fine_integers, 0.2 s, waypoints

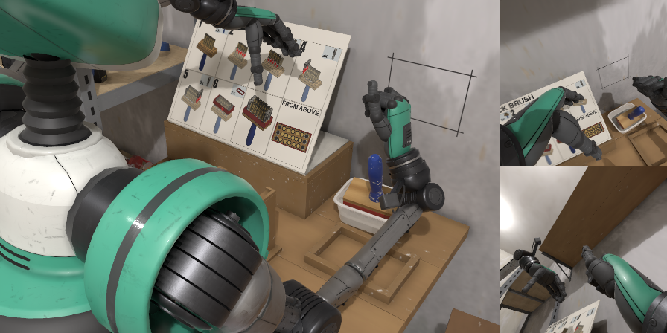R 558 -109 322, 5 96 27, 13 -27 95, 0, tips 54 100 78, 23 46 56, 5 44 53, -12 43 53, -28 44 63. L 529 35 357, 18 -35 -92, -98 1 -20, 96, tips 15 12 123, 21 -104 125, 4 -106 126, -12 -107 122, -28 -105 102. Base. Camera -203 -494 692, 66 54 -53, 63 -78 -1
55843,-10950,32242,-1769,-18495,-24384,0,5404,9989,7780,2279,4619,5574,498,4435,5271,-1199,4337,5304,-2849,4370,6270,52902,3483,35707,20442,-21523,5892,9600,1490,1242,12293,2116,-10399,12481,370,-10618,12563,-1248,-10671,12159,-2784,-10460,10205,0,0,0

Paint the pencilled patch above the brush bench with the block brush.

55975,-11784,32729,-3658,-19696,-23545,0,5468,9987,7763,2296,4783,5476,498,4601,5186,-1203,4441,5163,-2848,4369,6199,52897,3477,35699,20445,-21523,5889,9600,1503,1222,12239,2150,-10560,12426,374,-10593,12557,-1255,-10638,12172,-2812,-10432,10218,-11,2,0
